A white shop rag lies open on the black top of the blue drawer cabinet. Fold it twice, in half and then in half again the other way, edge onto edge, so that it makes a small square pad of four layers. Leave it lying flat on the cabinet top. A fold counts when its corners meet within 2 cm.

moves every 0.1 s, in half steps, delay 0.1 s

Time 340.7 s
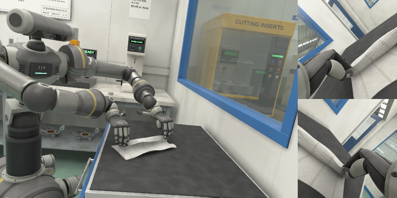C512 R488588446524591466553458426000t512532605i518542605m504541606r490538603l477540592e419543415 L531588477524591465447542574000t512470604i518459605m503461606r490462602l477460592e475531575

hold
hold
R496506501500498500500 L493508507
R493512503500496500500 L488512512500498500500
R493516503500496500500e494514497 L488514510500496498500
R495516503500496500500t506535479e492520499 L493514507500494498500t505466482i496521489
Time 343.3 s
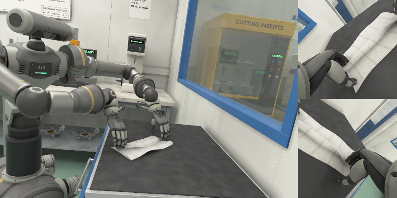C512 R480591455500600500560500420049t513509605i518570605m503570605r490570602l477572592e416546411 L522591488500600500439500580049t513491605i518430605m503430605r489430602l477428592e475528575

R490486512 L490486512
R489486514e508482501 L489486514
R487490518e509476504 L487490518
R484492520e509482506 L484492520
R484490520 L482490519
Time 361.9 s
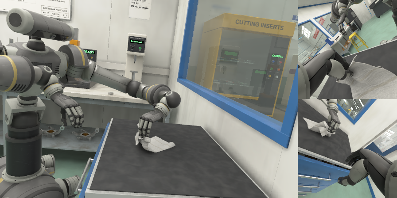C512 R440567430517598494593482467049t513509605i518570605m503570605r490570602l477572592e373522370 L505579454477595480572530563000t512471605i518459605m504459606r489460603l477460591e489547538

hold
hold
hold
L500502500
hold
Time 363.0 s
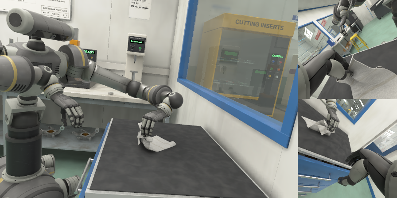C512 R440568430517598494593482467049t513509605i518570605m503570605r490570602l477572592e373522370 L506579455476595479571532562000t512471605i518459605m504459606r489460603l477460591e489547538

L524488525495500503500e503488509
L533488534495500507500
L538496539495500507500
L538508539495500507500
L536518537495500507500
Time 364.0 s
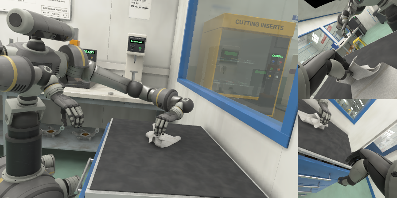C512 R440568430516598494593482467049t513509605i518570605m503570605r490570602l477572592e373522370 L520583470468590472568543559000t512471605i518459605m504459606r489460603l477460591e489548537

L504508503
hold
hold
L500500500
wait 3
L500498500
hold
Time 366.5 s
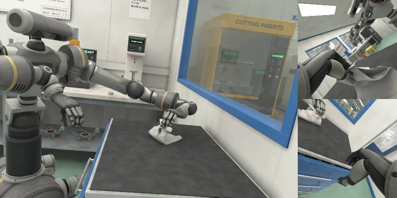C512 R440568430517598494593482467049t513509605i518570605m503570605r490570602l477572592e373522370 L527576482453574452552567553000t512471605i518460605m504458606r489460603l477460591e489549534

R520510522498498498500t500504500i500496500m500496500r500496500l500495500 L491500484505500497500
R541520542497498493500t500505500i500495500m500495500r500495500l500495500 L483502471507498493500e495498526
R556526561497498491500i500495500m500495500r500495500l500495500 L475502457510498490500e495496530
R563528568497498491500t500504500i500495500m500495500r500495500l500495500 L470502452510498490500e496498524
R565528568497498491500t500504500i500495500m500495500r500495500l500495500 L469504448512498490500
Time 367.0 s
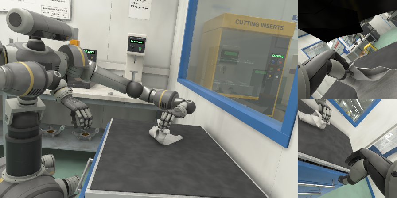C512 R449571439520598493592478468040t513513605i518565605m503565605r490566602l477567592e386526376 L524577476458579456555561557000t512471605i518460605m504458606r489460603l477460591e488548538

R565526568497498491500t500504500i500495500m500495500r500495500l500495500 L467502445512498490500
R565526568497498491500t500504500i500494500m500495500r500495500l500495500 L465502445512498488500
R565524566498498489500t500505500i500494500m500495500r500495500l500495500 L465500443512498488500
R566524565498498489500t500505500i500494500m500495500r500495500l500495500 L464500439512498488500
R568522563496498489500t500505500i500494500m500495500r500495500l500495500e547540567 L459500432512498488500e507494483
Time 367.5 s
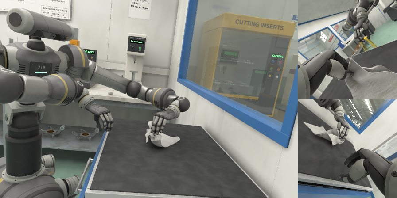C512 R467579458528595491591470470027t513518605i518557606m504558605r490559602l476559592e407533394 L515578461467588466560547565000t512471605i518460605m504458606r489460603l477460591e488549540

R570522561496498489500t500505500i500494500m500495500r500495500l500495500e537556567 L456502427512500488500
R571522557498498489500t500505500i500494500m500495500r500495500l500495500e537528566 L453502423515498486500
R568518551498496487500t500505500i500494500m500495500r500495500l501495500e539488566 L451500420515498486500
R560512541498498489500t500505500i500494500m500495500r500495500l501495500e533480557 L454498425512498488500
R548510529499498494500t499506500i500494500m500495500r500495500l500495500e523490545 L461500434510498490500
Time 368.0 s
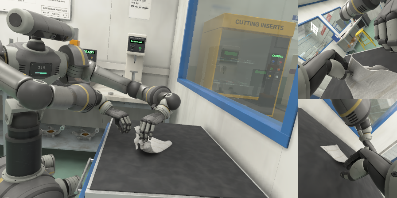C512 R487585474538592488588460473012t513525605i518549606m504551605r490551602l476552592e419539412 L503579441479595477564531571000t512470605i518459605m504458606r489460603l477460591e490547532

R532510514t499506500i500494500m500495500r500495500l500495500 L472502454
R519504505t500506500m500495500r500495500l500495500 L483500473502500498500
R508502503t500506500m500496500r500495500 L492500488
Rt501505498i500498499m500499499
R500500500t502516494i499492497m500496498
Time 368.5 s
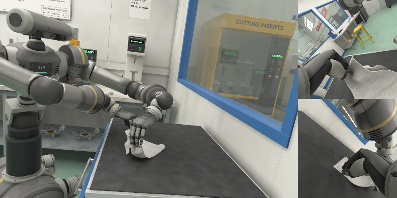C512 R495586478541591488587458474000t513533605i518542605m504543606r490544602l477545592e422538419 L496579430484597482564524573000t512470605i518459605m504458607r489460603l477460591e490547524

Rt504527486i498485493m500493496
Rt502519491i498489495m500494497
Rt502508497i499493497m500498499
Rt501499500i500498499m501500500
Ri502497499
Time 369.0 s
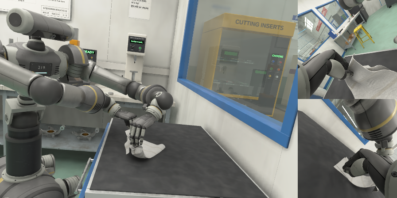C512 R495586478541591488587458474000t511538603i517543606m503542604r490542602l477544592e422538419 L496579430484597482564524573000t512470605i518459605m504458607r489460603l477460591e490547524

R507502497t501500499
R528506493 L503498505498496502500
R545510490498498502500 L504496511495492503500
R543514487 L506496513495490503500
R533514488 L506496513495488503500
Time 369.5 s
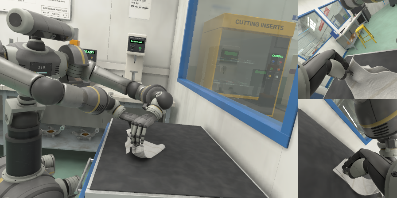C512 R502588476540591488587458475000t512536603i518543605m504542605r490542602l477544592e423538421 L497578431483596479561527574000t512470605i518459605m504458607r489460603l477460591e490547526

R524516492 L504496511493488505500
R517516495 L504496513493490505500
R509514497 L504498511495492503500
R502510498 L503498507498494502500
hold
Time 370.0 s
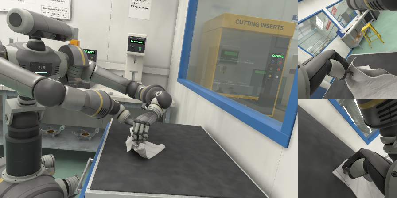C512 R507592474540591488587458475000t512536603i518543605m504542605r490542602l477544592e423540423 L498577434482595473553532579000t512470605i518459605m504458607r489460603l477460591e489548533

hold
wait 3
R502502498
hold
R500502500
hold
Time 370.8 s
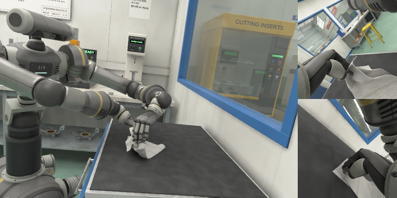C512 R507593474540591488587458475000t512536603i518543605m504542605r490542602l477544592e423541423 L498577434482595473552532579000t512470605i518459605m504458607r489460603l477460591e489548534

R500502500
hold
hold
Rt502512496i499490497m500497499r500496500l500496500
Rt504524488i498484493m500493497
Rt506532481i496479489m501491495
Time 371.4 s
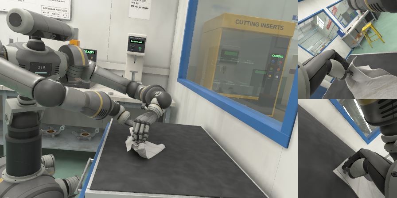C512 R507593474540591488587458475000t512537603i519541605m503541605r490540603l476542592e423541423 L498577434482595473553532579000t512470605i518459605m504458607r489460603l477460591e489548534

R500502500
Rt507527483m502492495 L505498507498498502500
Rt504516491i499489495m502494497r500504500l500502500 L510496514495498503500
R502500500t502506497i499495498m502497499l500504500 L514494525493498505500
R502502500i500494498e502494500 L517494531491500506500
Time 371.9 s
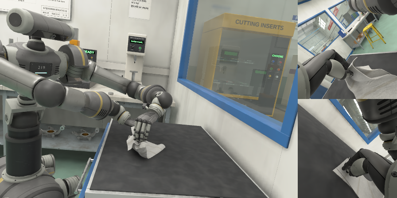C512 R507593474540591488587458475000t510545600i516540605m502541605r490540602l477541592e423541424 L500576437481593470551536578000t512470605i518459605m504458607r489460603l477460591e489549537

Rt501498500i503498499m502498499e502494500 L522496536491500506500
Rt501497501i500496499r500497500l500498500 L524500537491500506500
R500500500t502510494i497490495m501495497l500496500 L524506539491500506500
R500502500t503521487i496484492m501492495 L523512541491500506500
R502504500t505524484i497481490m501491494 L522518536491500505500
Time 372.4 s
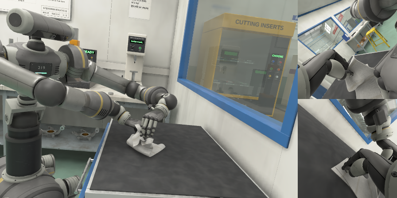C512 R507593474540591488587458475000t511544600i517540604m504542605r490539602l476540592e423540424 L506577448475589461548546574000t512470605i518459605m504458607r489460603l477460591e487550543

Rt505523485m501490495 L521522532493500505500e493502515
R500502500t505523485i497481489 L517524527
Rt506522486 L516522523498500502500
R500504498m503492495 L511522516
Ri497485491 L508520512
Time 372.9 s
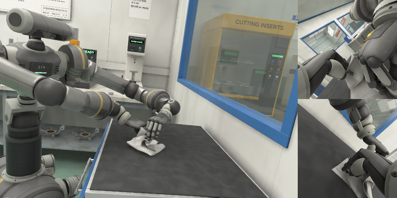C512 R507594474540591488587458475000t511548599i518536603m502540605r490538602l477540592e423540424 L510582454473586458547550572000t512470605i518459605m504458606r489460603l477460591e485551546

L505512507
hold
R500504498t506518488
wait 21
R500506500
hold
hold
hold
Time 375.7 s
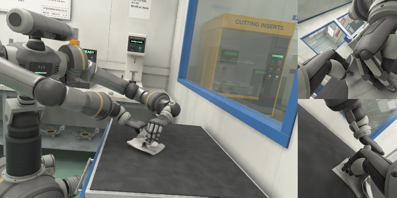C512 R507594474540591488587458475000t510551597i518535603m502540604r490538602l477540592e423540424 L511584455473586458547550572000t512470605i518459605m504458606r489460603l477460591e485552546

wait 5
L505508505
L508516510
L508518512
R500504500 L506518511
R500498500 L506516509
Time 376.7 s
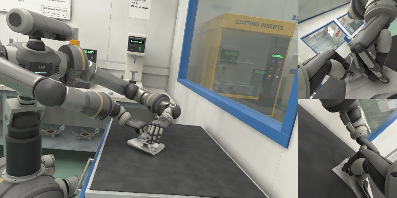C512 R507594474540591488587458475000t511552597i518535603m502539604r490538602l477540592e423540424 L512587457473586458547550572000t512470605i518459605m504458606r489460603l477460591e485553546

R496492501 L505514505
R489488506
R478486510
R457482515502502500500m502494497e495500485
R438478515502504500500e492504478
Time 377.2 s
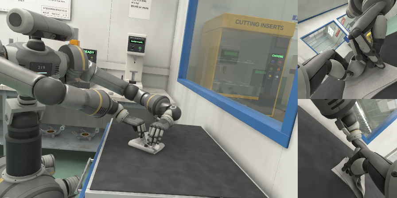C512 R503591476540591488587458475000t511552597i518535603m502538603r490538602l477540592e423539423 L513589458473586458547550572000t512470605i518459605m504458606r489460603l477460591e484554546

R428476503502506502500e489506472
R426476491501508504500e484508465
R429478475501508504500e479508458
R433480464501508504500t503496503i499500500m501501500r500504500l500504500e476502451
R439482453501506504500t502492506i500501500m501502501e473494446
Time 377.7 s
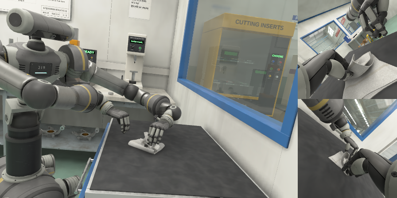C512 R484584474537592487587461469000t511552597i518535603m503538603r490538602l477540592e419540414 L513589458473586458547550572000t512470605i518459605m504458606r489460603l477460591e484554546

R448482448502506502500t502497503i500498498m501501500
R463488457t500490506i501500499m500502501
R478494474500502502500t500487505i501502498e488480476
R492498488t499487505m500501500 L502502502
Rt499486504i501504499m500502500
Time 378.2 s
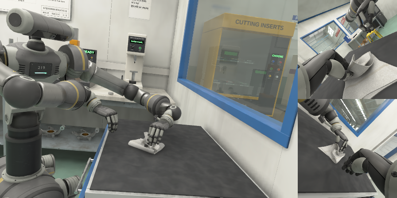C512 R473581463535593487586462466000t512549601i519539602m503540605r490542602l477544592e413537402 L513589458473586458547550572000t512470605i518459605m504458606r489460603l477460591e484554546

Rt499491504i501502500m500501500
Rt498491504
Rt498491503i502501501 L500500500
Rt497489504i502502502
hold
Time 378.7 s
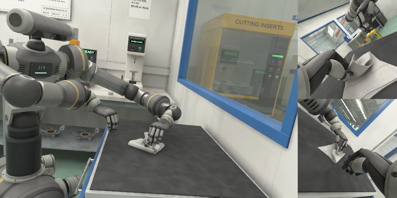C512 R473581463535593487586463466000t512549601i520539601m503541605r490542602l477544592e413537402 L513589459473586458547550572000t512470605i518459605m504458606r489460603l477460591e484554546

Rt497489504
Rt497489503i501502501
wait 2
Rt496490503
Rt497494502i501501500 L498502498502502498500
L494502491505502497500
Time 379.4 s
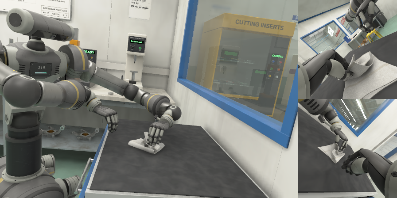C512 R473581463535593487586463466000t512546602i521540602m503541604r490542602l477544592e413537402 L513589459473587458547550572000t512470605i518459605m504458606r489460603l477460591e484554546

Rt496494502 L490502486507500495500
L490504486509500495500
L494504489507500495500
Rt496491503i501502501 L494504491505500497500
L495504495504500499500
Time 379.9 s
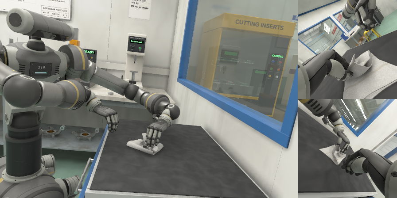C512 R473581463535593487586463466000t512547602i521540602m503541604r490542602l477544592e413537402 L511590456476590464550543575000t512470605i518459605m504458606r489460603l477460591e485553545

L498502498
Rt496491502
hold
hold
Rt497495502i499500500
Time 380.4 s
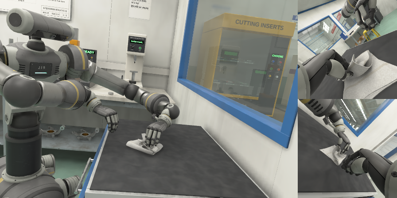C512 R473581463535593487586463466000t512545602i522540602m503541604r490542602l477544592e413537402 L511590455477591465550542576000t512470605i518459605m504458606r489460603l477460591e485553545

Rt497495501i499500500 L500500500
Ri500499500 L498490498
Rt496492502i501501500 L494478497
Rt497495502i501500500 L493468493
L490464488
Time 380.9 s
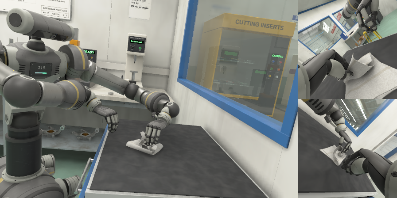C512 R473581463535593487586463466000t512545602i522540602m503540604r490542602l477544592e413537402 L510587455477591465550542576000t512470605i518459605m504458607r489461603l477460591e485552545

L485468481502498498500e506482501
Rt496495501 L482474476
Rt496492502i500501500 L480484474502500498500
L481494472505502497500
Rt497495501i499500500 L485502473505500497500
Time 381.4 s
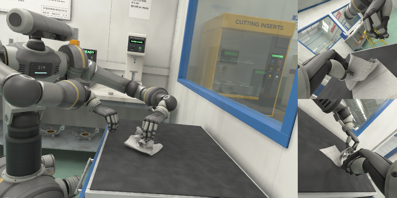C512 R473581463535593487586463466000t512545602i522540602m503541604r490542602l477544592e413537402 L506580449479592467550540577000t512470605i518459605m504458607r489461603l477460591e487549545

L485506479
L492504490
L498502498
hold
Rt496495502
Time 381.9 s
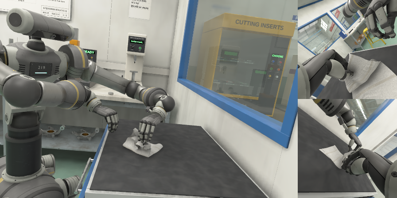C512 R473581463535593487586463466000t512545602i521540603m503540604r490542602l477544592e413537402 L504581445480593468551538577000t512470605i518459605m504458607r489461603l477460591e487550542

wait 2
L503508505
L506516511497500504500
L509522516495500505500
Ri501500500 L511524520495500503500
L513524521495500503500
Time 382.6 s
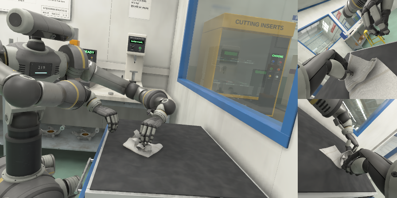C512 R473581463535593487586463466000t512545603i521541603m503541604r490542602l477544592e413537402 L505585448477591466550541576000t512470605i518459605m504458607r489461603l477460591e486551543

L511524518495500503500
L508520514
L506516511
Ri499500500 L503510507
hold
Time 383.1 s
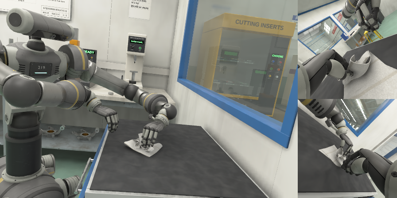C512 R473581463535593487586463466000t512545603i522540603m503540604r490542602l477544592e413537402 L507590452476590464549544575000t512470605i518459605m504458607r489460603l477460591e485554545

hold
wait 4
L497502495
L494502491
L492504488
L494506491502502500500
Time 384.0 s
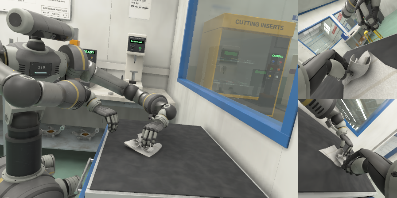C512 R473581463535593487586463466000t512545603i521541603m503540604r490542602l477544592e413537402 L507590451476590463549544575000t512470605i518459605m504458607r489461603l477460591e485554544

L495510493
L497512495502500498500e502496498
Lr502505497
hold
hold
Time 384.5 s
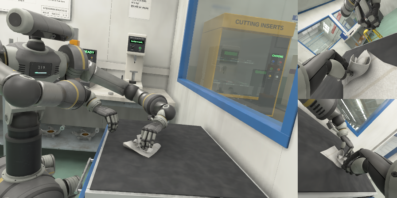C512 R473581463535593487586463466000t512545603i521541603m503540604r490542602l477544592e413537402 L506590450478591464550542575000t512470605i518459605m504458607r489461602l477460591e485553544

Lr500503498
hold
L500502500504500503500
L500490500504498503500
L497480495504496503500
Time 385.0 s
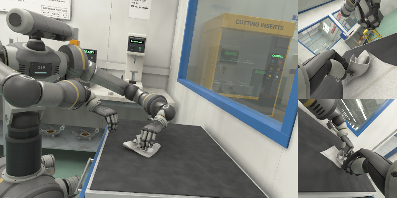C512 R473581463535593487586463466000t512545603i521541603m503540604r490542602l477544592e413537402 L506590450477591465550542576000t512470605i518459605m504458606r489461601l477460591e485553544

L494470491504496501500
L490468486504496499500
Ri501500500 L487474479504496499500
L484486475502496498500
L484498475500494498500
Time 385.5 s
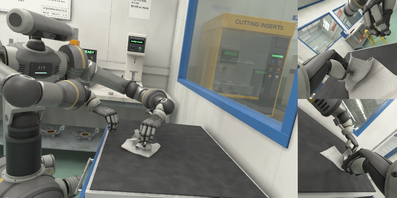C512 R473581463535593487586463466000t512545603i522541603m503540604r490542602l477544592e413537402 L504584447478592467547539579000t512470605i518459605m504458607r490464600l477460591e486551544

L489508482
Ri499500500 L497516495498496502500
L505522507497498504500
L509524516495500503500
L509522516
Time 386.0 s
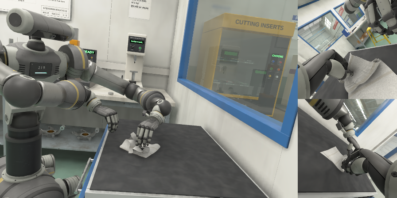C512 R473581463535593487586463466000t512545603i522541603m503540604r490542602l477544592e413537402 L502586444479592466544540580000t512470605i518459605m504458607r490464600l477460591e486552543

L507520516
L504516511
hold
hold
hold
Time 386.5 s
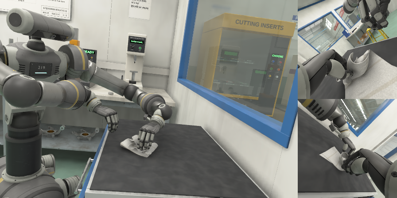C512 R473581463535593487586463466000t512545603i521541603m503540604r490542602l477544592e413537402 L504590447478591464544542579000t512470605i518459605m504458607r490464600l477460591e485554545

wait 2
L500502500
R498500498 L500502500503498496500t505466483i497516492m501509495r500497501l499497501
R497498493t495495501 L500498500510498492500t502490496i499496500m499491500r498485504l496484503
R495496491 L498496498518500489500t500520501i500471502m499473501r497468504l497470502e511474496
R492496486 L497496495525500486500t500531499i500464500m499464499r499462501l501465498
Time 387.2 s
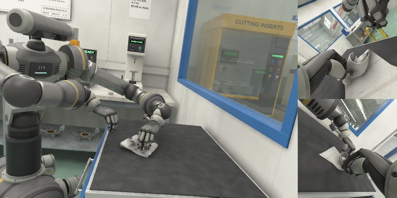C512 R473581463535593487586463466000t512545603i521541603m503541604r490542602l477544592e413536401 L504590447482593467545537581000t512470605i518458605m506456607r489460602l475456593e485553545

R489496484 L496496497527500485500t501537499i499466498m499472498r502469498l504479497
R485494481 L496494497527500485500t501527497i499483498r502485498l503488497
R486494477 L498494500527500485500t500508499i499495499r501495499l501494498
R484494477 L498494500529500485500t501499500l500495498
R485494479 L498492500527500485500t500495501i500501500
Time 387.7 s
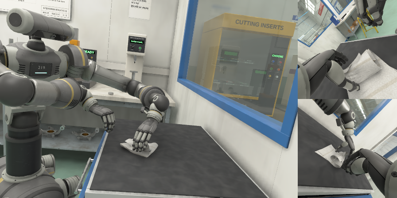C512 R470579458535593487586463466000t512545602i521541603m503540604r490542602l477544592e409535397 L504589447495600491548510587071t513505604i517421605m504422605r489421603l476422591e488546541

R489494482 L498490498525500486500t499497500
R490496486 L498490500522500488500
R494498491 L498492502520500489500
R497498493 L498492502514500492500
L498492502507500497500
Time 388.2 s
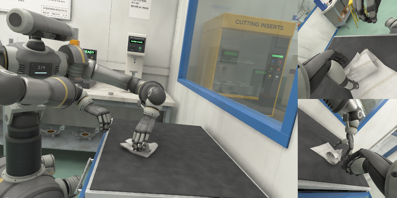C512 R467578454535593487586463466000t512545602i521541603m503540604r490542602l477544592e406533393 L503587448508599515548483586066t512500604i517422605m504421605r489421602l477422590e491542535

L500496502504500499500
L500498500
Rt496495502
hold
hold
